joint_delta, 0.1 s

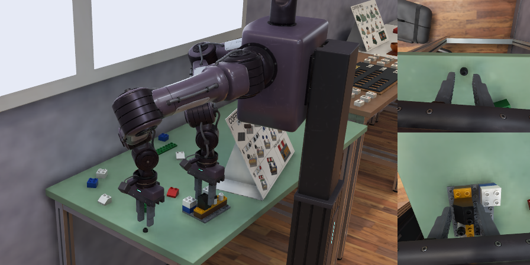R joints 74 -14 -114 97 -73 -18 128, 214 110 65, 0 0 -100, 96 -26 0, 41. L joints 78 64 -118 116 -56 -21 32, 329 272 42, 0 0 -100, 97 -26 0, 29. Torso joints 799. Base. Camera -377 1435 917, 39 -83 -40, -90 -44 4

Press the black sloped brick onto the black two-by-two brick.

R500500500500499501500505 B500500500
